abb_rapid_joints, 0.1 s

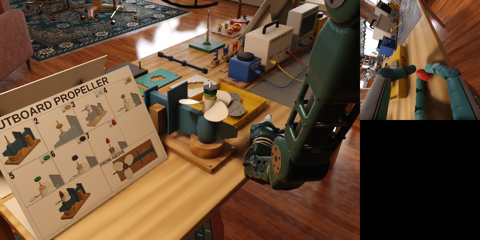R joints 19 8 43 -153 -56 -21, 506 -246 27, 66 -60 -45, -34 30 -89, 24, tips 0 -19 151, 18 10 151, -19 11 152. Torso joints 758. Base. Camera -204 387 674, 76 -35 -55, -41 -91 0
MoveAbsJ [19.3,7.9,43.2,-153.3,-56.2,-21.3], vmax, fine, tool0;
g_MoveTo 24.1;
Set_thumb [0.0,-18.8,150.7];
Set_index [17.9,10.3,151.4];
Set_middle [-18.7,10.8,151.7];
Set_torso [758.2];
Set_base [0.0,0.0,0.0];

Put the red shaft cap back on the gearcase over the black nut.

MoveAbsJ [19.1,8.3,41.8,-153.3,-57.2,-20.9], vmax, fine, tool0;
g_MoveTo 9.2;
Set_thumb [0.0,-18.9,151.3];
Set_index [14.8,8.0,150.5];
Set_middle [-14.8,9.0,150.4];
Set_base [-0.1,0.0,0.0];
